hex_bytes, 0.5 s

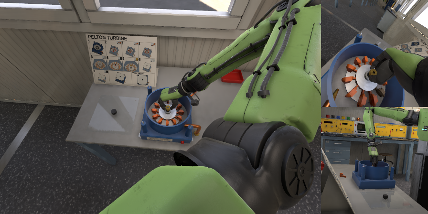R 36 572 366, 0 100 0, -98 0 18, 17, tips 15 29 124, 25 61 126, 7 62 125, -10 43 56. Base. Head -37 57. Camera 707, 0 84 54, 100 0 0

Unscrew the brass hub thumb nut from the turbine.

8087F57D884F77A3B8FA98108367E27F47E37F57F67E17F1800800800800800800800800
